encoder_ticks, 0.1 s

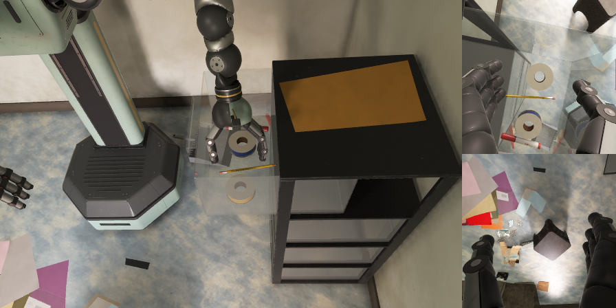R joints 121 -8 -116 70 -71 39 78, 554 78 938, 0 0 -100, 0 100 0, 126, tips 0 -75 145, 23 74 147, 0 74 147, -23 74 147. L joints 15 125 -50 118 -24 5 -155, 405 599 849, 43 8 -90, 12 -99 -3, 98, tips 0 59 145, 23 -57 146, 0 -57 146, -23 -57 147. Torso joints 607. Camera 896 646 1560, -57 -7 -82, -2 100 -8
3421,1952,725,2847,1237,2489,2936,126,0,-75,145,23,74,147,0,74,147,-23,74,147,2218,3468,1484,3385,1773,2100,288,98,0,59,145,23,-57,146,0,-57,146,-23,-57,147,607

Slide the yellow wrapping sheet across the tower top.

3421,1952,725,2848,1238,2489,2936,126,0,-75,145,23,74,147,0,74,147,-23,74,147,2244,3530,1516,3391,1742,2170,312,98,0,59,145,23,-57,146,0,-58,146,-23,-56,147,607
